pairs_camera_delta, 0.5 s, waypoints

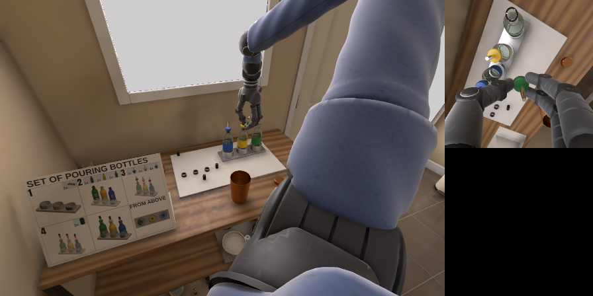R 118 -119 929, 0 81 59, 69 43 -59, 17, tips 0 -19 176, 15 20 178, -15 20 178. Base. Head -57 36. Camera 704, 0 -80 -59

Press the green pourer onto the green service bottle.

position x=+65 y=-49 z=+61 rotation rx=+0.1 ry=+1.9 rz=+0.7 grip=-14 thumb thumb_x=+0 thumb_y=+18 thumb_z=-7 index index_x=+0 index_y=-14 index_z=-5 middle middle_x=+0 middle_y=-15 middle_z=-6 | base forward=+0 left=+0 turn_left=+0.0 | head pan=+0.2 tilt=+0.0
